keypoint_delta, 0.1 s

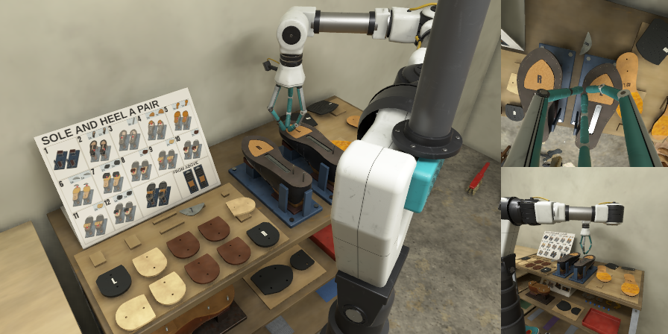R 107 674 1040, 0 100 0, 95 0 32, 7, tips 0 -9 200, 9 5 200, -9 5 200. Base. Camera 823, 0 62 78, 100 0 0

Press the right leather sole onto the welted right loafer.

R500498500495500499504500502t500500500i500501500m500500500 B500500500
